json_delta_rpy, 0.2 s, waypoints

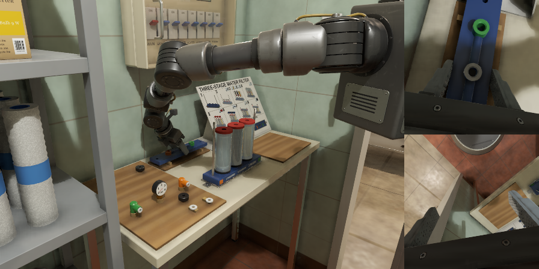R 291 -125 422, 0 0 -100, 0 100 0, 110. L 605 469 28, 29 -51 -81, -87 -50 0, 57. Base. Camera -445 726 481, 89 -30 -34, -31 -95 1

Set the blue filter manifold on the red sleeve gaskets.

{"right": {"position": {"x": -0.1, "y": -0.2, "z": 0.0}}, "left": {"position": {"x": -9.5, "y": -1.5, "z": 19.8}, "rotation": {"roll": 0.0, "pitch": -0.1, "yaw": 0.1}, "grip": 0.42}}
